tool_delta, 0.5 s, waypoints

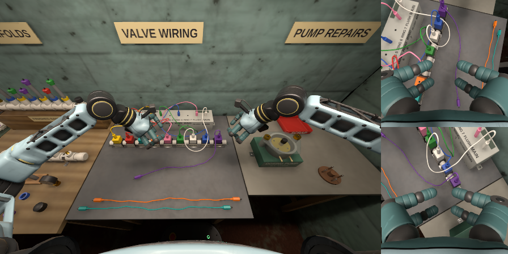R 166 399 328, -43 87 25, 50 0 87, 22, tips 19 -19 109, 19 19 109, -19 19 109, -19 -19 109. L -117 400 309, 56 81 16, 26 1 -96, 37, tips 19 27 111, 19 -27 111, -19 -26 111, -19 27 111. Base. Head 0 49. Camera 590, 0 75 66, 100 0 0

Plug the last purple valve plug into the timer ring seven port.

R501502500500500501501t500499500i500500500m500501500r500500500 L500498500500500500501t500501500i500500500m500500500r500500500 B515496503
